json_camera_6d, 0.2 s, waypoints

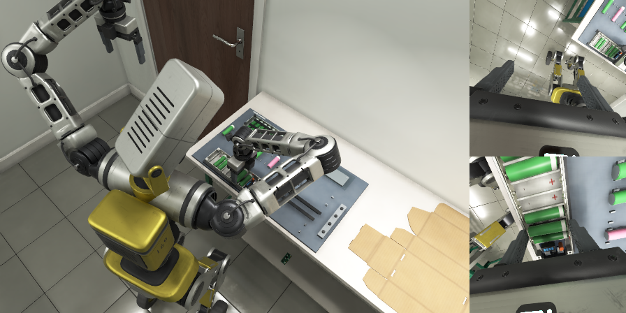R 26 64 1240, -2 60 80, 67 -59 45, 71. L -334 -315 1009, -2 60 80, 90 36 -25, 110. Base. Camera 1076, 2 -60 -80
{"right": {"position": [0.026, 0.064, 1.240], "rotation": [-0.743, -0.544, 0.390, 0.670, -0.589, 0.453], "gripper": 0.071}, "left": {"position": [-0.334, -0.315, 1.009], "rotation": [0.439, -0.717, 0.541, 0.898, 0.361, -0.250], "gripper": 0.110}, "base": [0.000, 0.000, 0.000]}

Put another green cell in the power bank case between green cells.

{"right": {"position": [0.026, 0.062, 1.238], "rotation": [-0.743, -0.544, 0.390, 0.669, -0.590, 0.452], "gripper": 0.071}, "left": {"position": [-0.334, -0.315, 1.009], "rotation": [0.439, -0.717, 0.541, 0.898, 0.361, -0.250], "gripper": 0.110}, "base": [0.000, 0.000, 0.000]}
